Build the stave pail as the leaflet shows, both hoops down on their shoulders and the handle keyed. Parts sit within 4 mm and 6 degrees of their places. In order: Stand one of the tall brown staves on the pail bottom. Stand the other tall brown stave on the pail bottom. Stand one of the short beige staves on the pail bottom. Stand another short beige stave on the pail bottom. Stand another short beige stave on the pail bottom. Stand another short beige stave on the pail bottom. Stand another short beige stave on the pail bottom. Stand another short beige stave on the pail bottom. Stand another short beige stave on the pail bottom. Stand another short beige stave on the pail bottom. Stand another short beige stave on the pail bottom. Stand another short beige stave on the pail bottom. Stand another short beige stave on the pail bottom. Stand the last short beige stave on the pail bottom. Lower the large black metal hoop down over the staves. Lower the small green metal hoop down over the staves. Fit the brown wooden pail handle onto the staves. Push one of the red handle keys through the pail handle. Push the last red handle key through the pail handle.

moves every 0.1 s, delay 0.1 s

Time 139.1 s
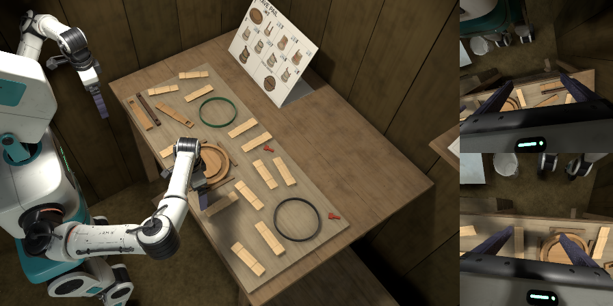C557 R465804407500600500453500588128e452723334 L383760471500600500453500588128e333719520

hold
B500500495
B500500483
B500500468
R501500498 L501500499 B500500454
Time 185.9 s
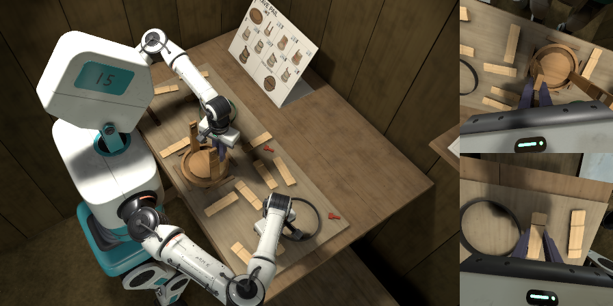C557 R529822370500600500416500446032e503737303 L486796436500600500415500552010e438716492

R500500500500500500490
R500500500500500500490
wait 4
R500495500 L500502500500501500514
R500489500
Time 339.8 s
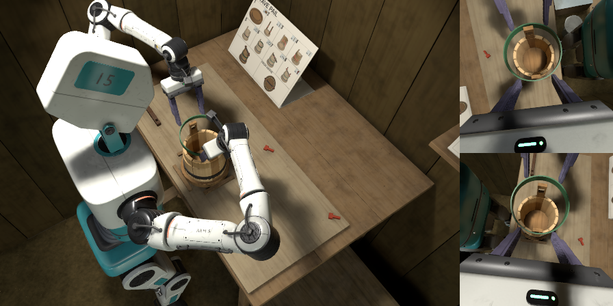C557 R481776429476589538585500553081e510714330 L461771462511598481416499446081e393708519

R498506505499500499500e499494508 L502513495495501496500
R498511504497500498500 L502521495493501495500
R499513503496501497500 L503525494491501494500e489518510
R499514503497501498500 L503524494493501495500
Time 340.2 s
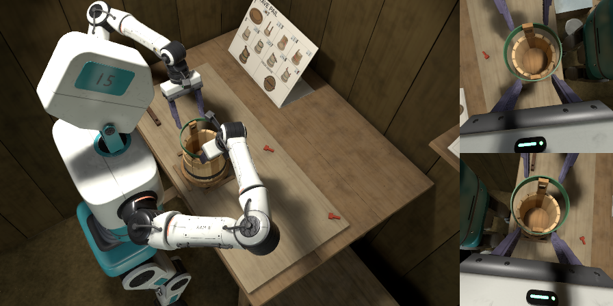C557 R481780429479592533585500553081e510711334 L461779462515596475416500446081e389714522

R498513505499500499500 L502518495495501497500
R498508505 L502510495497501498500
hold
hold
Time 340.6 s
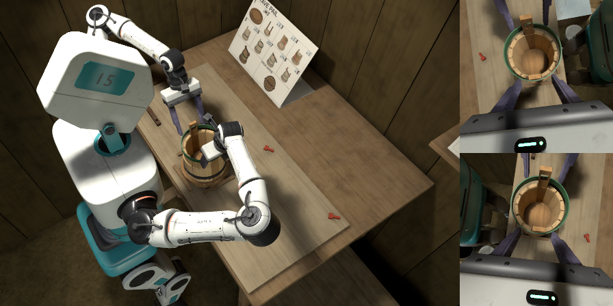C557 R482785429481594529585501553081e510711337 L462785462518594471416500446081e388717524

hold
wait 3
R498499505502501500500 L503500495498501498500
R498500505 L503502495
R498501505 L502503496
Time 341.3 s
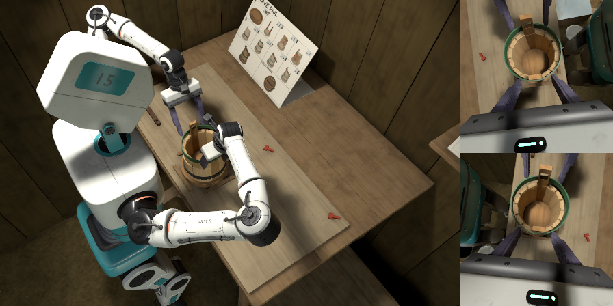C557 R482786429482594529585500553081e510711337 L462786461518594471415500447081e388717524

R498503505 L502504496
R498505505 L502506495
R498505505 L502506495
R498503505 L502503495
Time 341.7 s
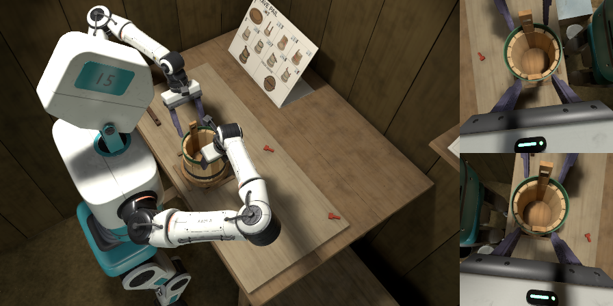C557 R482788429482594529585500553081e511712338 L462789461519594471415500447081e388718524

hold
hold
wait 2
R497502505502500500500 L502504495
R497506505 L502508495498501498500
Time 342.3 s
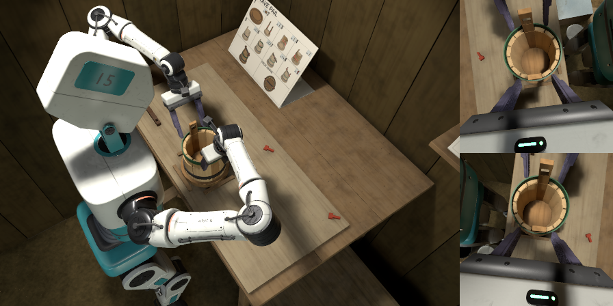C557 R482789429482594529585500553081e511712338 L462789461519594471415500447081e388719524

R497509505 L502511495
R497510505 L502511495
R498509505 L502509495
R498507505 L502507495
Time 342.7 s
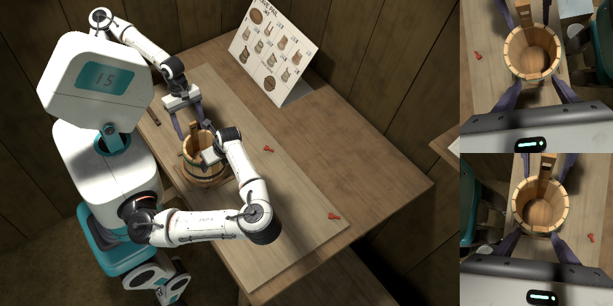C557 R482794429483594528585500553081e512713339 L462794461519594471415501447081e389721525

R498504505 L502505495
R498502504 L502504496
R500501501 L499502500
R503500497 L496501504
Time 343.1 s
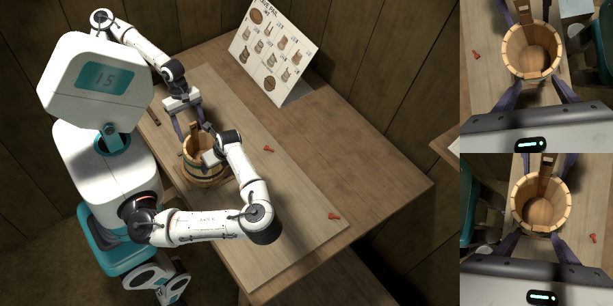C557 R482796429482594529585499553081e512714339 L462796461520594470415501447081e388722526

R504495495e497497490 L493499509
R502489495e496495491 L491496514
R503484495 L485496521
R503482496 L479498527e464509502
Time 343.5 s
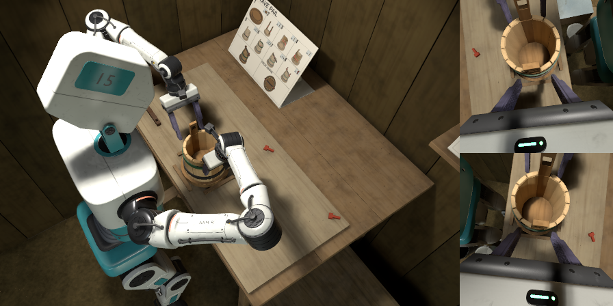C557 R483793427482594530585499553080e511714334 L458795466520593469415501447080e379725527

R499480502503500503500 L473503532501499501500e458513501
R494480509507500505464 L468508534501499501460e456518498
R487482520511500507500 L467510535501500501460
R480484529513500509500 L467510536501500501460
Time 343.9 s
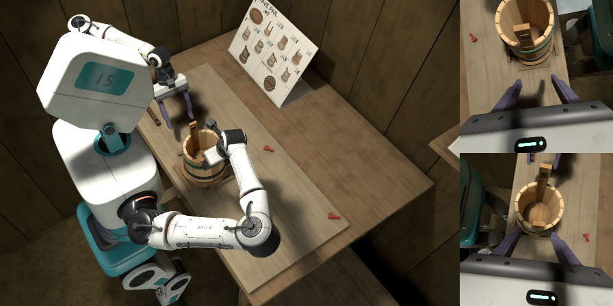C557 R482784429477590537585499553079e511715331 L446797481520593470416501446080e359733527

R478485533514499510500 L467510536501500502500
R479484534514499509500 L467510536501500502473
R479484533514500509500e505507510 L467510537
R479484531513500509500e505508510 L467510537502500501500
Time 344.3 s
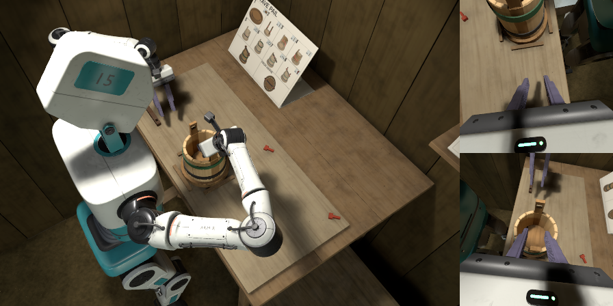C557 R473777444466576554584500554044e513718335 L432801497519594470416500446040e342744521

R484487524511500507500e504508508 L466510536502500502500
R490492516508500505500e503507505 L467509536502500502504
R495496507504500503500e502505503 L467509536
Re501502500 L467510537
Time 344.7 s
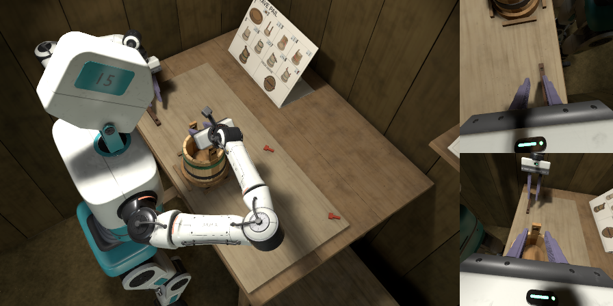C557 R466772453459565564584500554044e515721338 L417806513518594472416500447034e331751514

L467510537501500502500
L468510535502499502500e491508491
L473508530e492508492
L479506523e497506496
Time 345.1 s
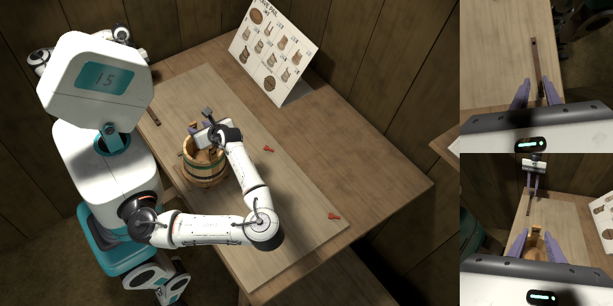C557 R466772453459564565584500554044e515721338 L403810528517595473416500446034e326755509

L487504515e498501498
L494502508e500499500
hold
hold
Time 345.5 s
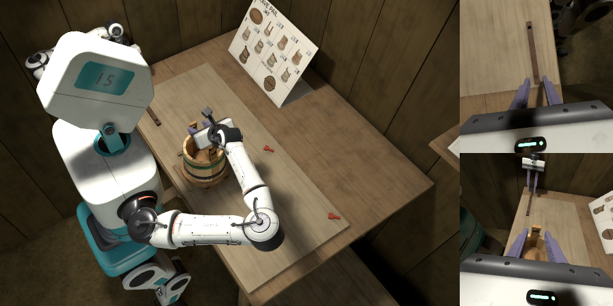C557 R467772453459564565584500554044e515721338 L398811534517595473416500446034e326755509

hold
hold
hold
L500507500
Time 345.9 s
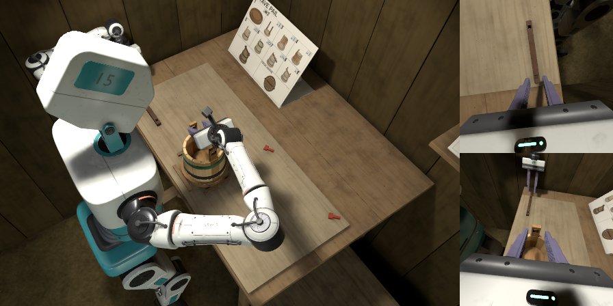C557 R466772453459564565584500554044e515721338 L398811534517595474416500446034e326755509

L501515499501500500500
L500519499
L500518499
L500514500
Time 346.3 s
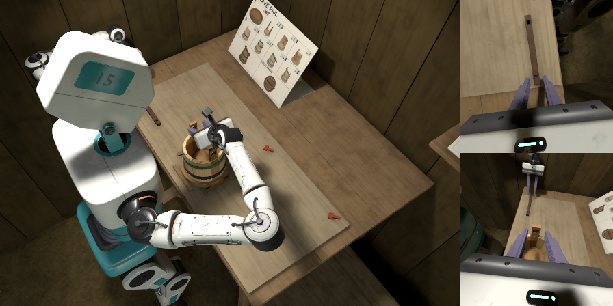C557 R466772453459564565584500554044e515721338 L398819534517595474416500446034e325755508

L500510500
L500505500
hold
L500500500
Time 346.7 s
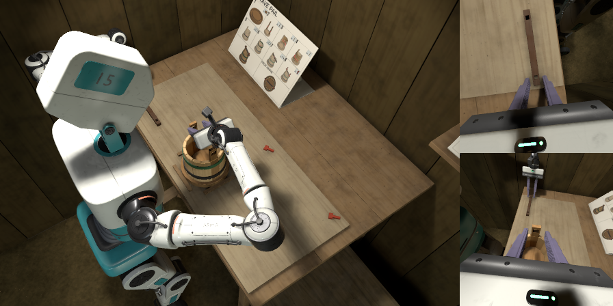C557 R466772453459564565584500554044e515721338 L398821534517595474416500446034e325755508

L500500500500500500466
hold
hold
hold
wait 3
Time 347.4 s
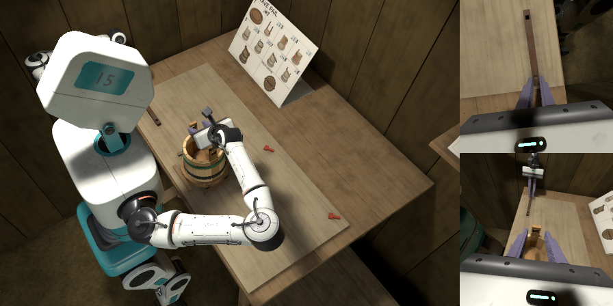C557 R466772453459564565584500554044e515721338 L398821534517595474416500446017e325755508

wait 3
L500495500
L500489500
L500485500
L501482499
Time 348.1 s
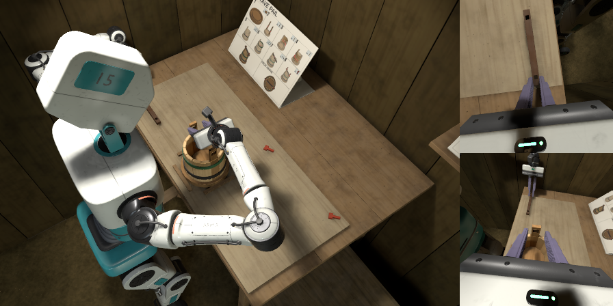C557 R466772453459564565584500554044e515721338 L398817534517595475416500446017e325755508

L506478495e505502504
L512475491
L521472485
L528471478
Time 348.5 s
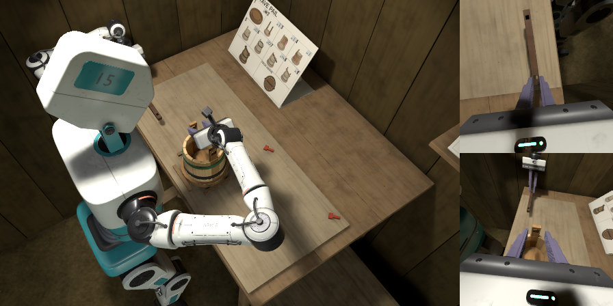C557 R466772453459564565584500554044e515721338 L404806530517595475416501446017e328754511

L531471475
L531471476
L531470476
L532470476
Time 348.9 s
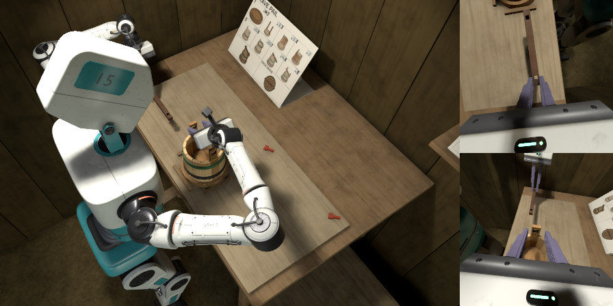C557 R466772453459564565584500554044e515721338 L417793519516595475416500446017e336747517

L532470476499500500500
L531472476
L527478477
L521486478
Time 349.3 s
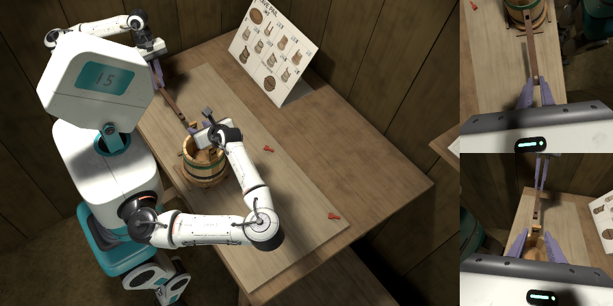C557 R467772453459564565584500554044e515721338 L431781508516595475416500446017e348738523

L514493483
L508498489
L504500494e501496500
Le500495499
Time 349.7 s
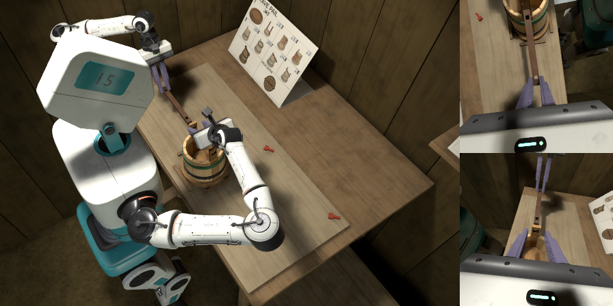C557 R466772453459564565584500554044e515721338 L435780502516595474416500446017e351735524

L501500499
hold
L500500500
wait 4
R497504504 L502500499499500499500
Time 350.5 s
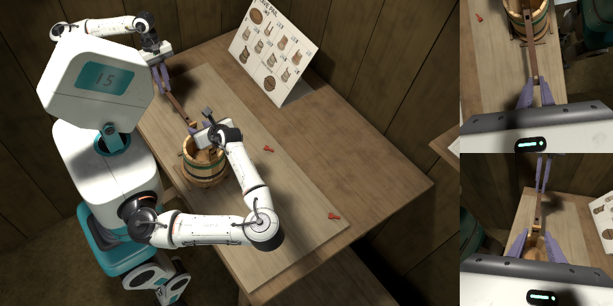C557 R466772453459564565584500554044e515721338 L435780502516595474416500446017e351734524

R494508508 L503499498
R493510510
R492511510 L501500499
R493509508
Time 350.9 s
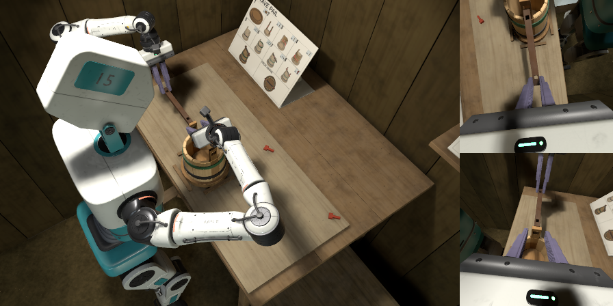C557 R464776457459564565584500554044e515721344 L436779502517595474416500446017e352734524

R496506506500499500500 L500500500
R498504503
hold
hold
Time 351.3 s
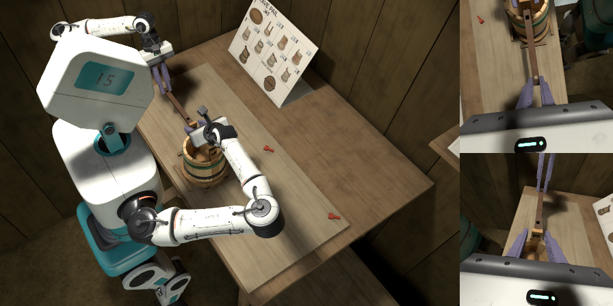C557 R462778459458564564584500555044e516721346 L436779501517595474416500446017e352734524

R500499500500500500460
R500500500500500500460
R501500500500500500460
R500500500500500500468
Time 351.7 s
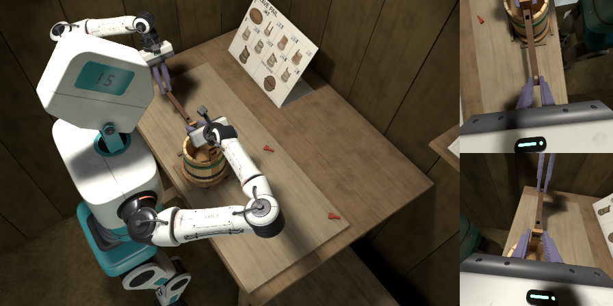C557 R462778459458564564584500555027e516721346 L436779501517595474416500446017e352734524

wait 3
L501500498
L502500496
L503500495
L504500495
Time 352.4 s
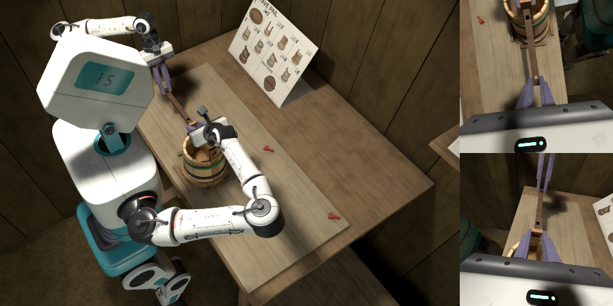C557 R462778459458564564584500555026e516721346 L436779500517595474416500446017e352734525

L505500494
L505500493
L503499495
L501499498
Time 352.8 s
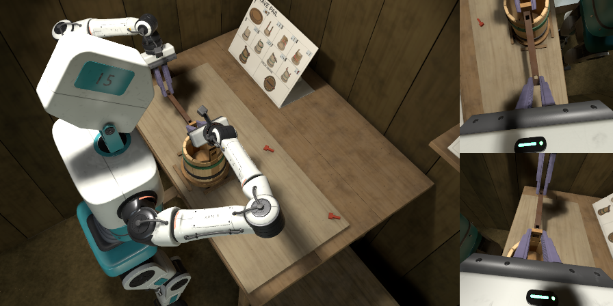C557 R462778459458564564584500554026e516721346 L438780498517595474416500446017e354733525

hold
hold
L500500500
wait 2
L503500496
L506500491
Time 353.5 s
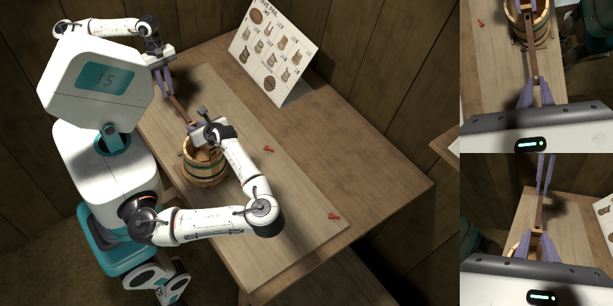C557 R462778459458564564584500555026e516721346 L438780497517595474416500446017e355732525

L511500484
L515500478
L517499474
L518499473
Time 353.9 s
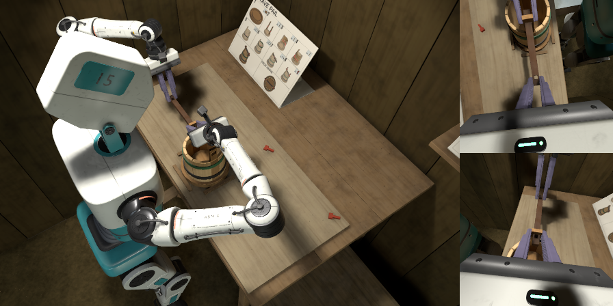C557 R462778459458564564584500554026e516721346 L444780489517595474416500446017e362728526

L518500473
L518500474e524484499
L515500477
L513500481
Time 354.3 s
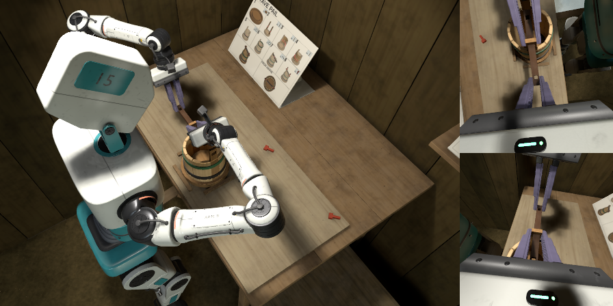C557 R462778459458564564584500554026e516721346 L451780477517595474416500446017e373722526

L509500486
L506499491
L504499494
L504500495
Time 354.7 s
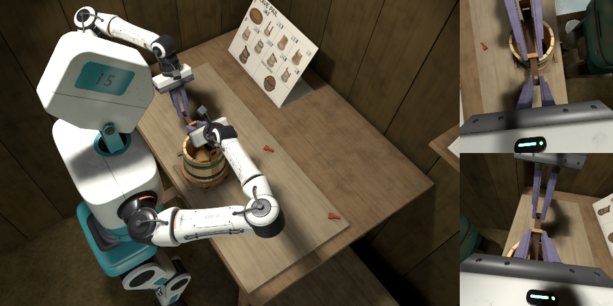C557 R462778459458564564584500555026e516721346 L455779472517595474416500446017e378720525

L504500494
L505500493
L504500495
hold
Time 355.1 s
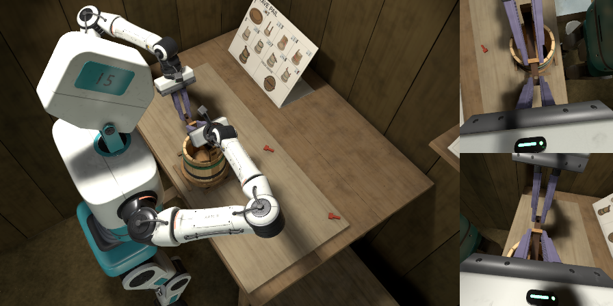C557 R462778459458564564584500554026e516721346 L457780469517595474416500446017e381719525

hold
hold
hold
L503499495
L506500491
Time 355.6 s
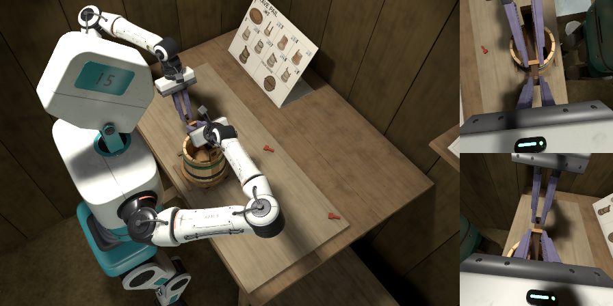C557 R462778459458564564584500554026e516721346 L457780469517595474416500446017e382718525

L507500489500500500500
L506500490
L505500493
R500500500500500500519 L503500496500500500517
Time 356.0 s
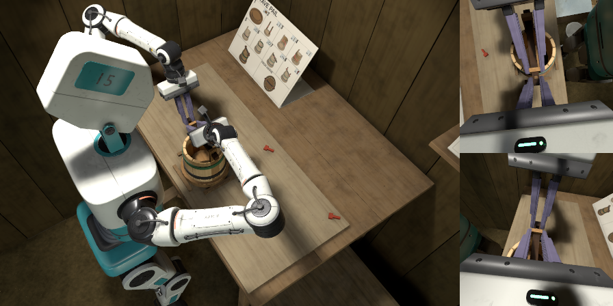C557 R462778459458564564584500554026e516721346 L460780464517595474416500446017e386716524

hold
hold
L500500500
hold
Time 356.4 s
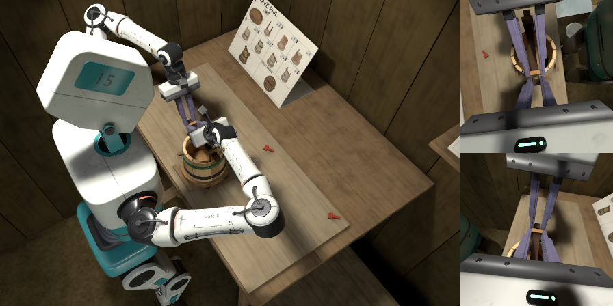C557 R462778459458564564584500554039e516721346 L460780464517595474416500446034e387716524

hold
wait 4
R501499499 L500499500
R502495497 L499494501
R504490494 L498488503
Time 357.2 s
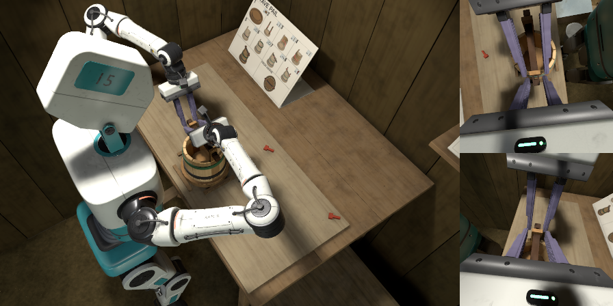C557 R463778459458564564584500554045e515721345 L460779464517595474416500446034e386716524

R506484490 L496481507
R507478488 L494477510e489493498
R508475489 L492476511
R508476490 L493479512
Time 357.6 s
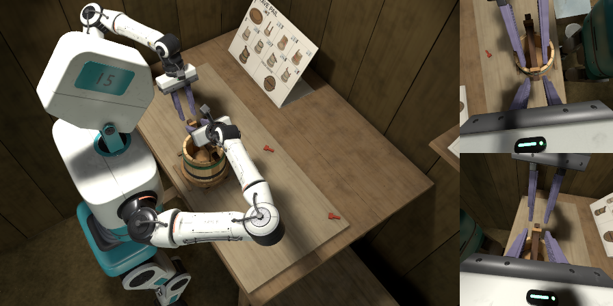C557 R465769454458564564584500554045e515720338 L458770467517595474416500445034e382714523

R512488493498500496500 L504489508499498498500
R520503496497499491500e496490499 L518501502498496496500
R533514495496498487500 L534510498497494495500
R544518492495497485500 L545515497496492495500
